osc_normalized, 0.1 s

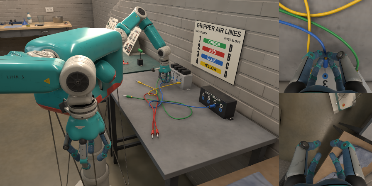R 335 -442 249, -1 0 -100, 91 42 -1, 37, tips 0 -25 124, 25 0 123, 0 25 123, -25 0 123. L 255 564 45, 7 7 -99, -100 2 -7, 10, tips 0 9 122, 10 0 122, 0 -14 123, -16 0 123. Base. Camera 595 -760 614, -34 83 -44, 93 38 0

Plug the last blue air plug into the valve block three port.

[0.000, 0.000, 0.000, 0.000, 0.000, 0.000, 0.42, 0.000, 0.000, 0.000, 0.000, 0.000, 0.000, 0.000, 0.000, 0.000, 0.000, 0.000, 0.000, 0.006, 0.006, -0.001, 0.000, 0.000, 0.000, 1.00, 0.000, 0.006, 0.004, 0.000, 0.000, 0.000, 0.000, -0.006, 0.006, -0.006, 0.000, 0.006, 0.000, 0.000, 0.000]
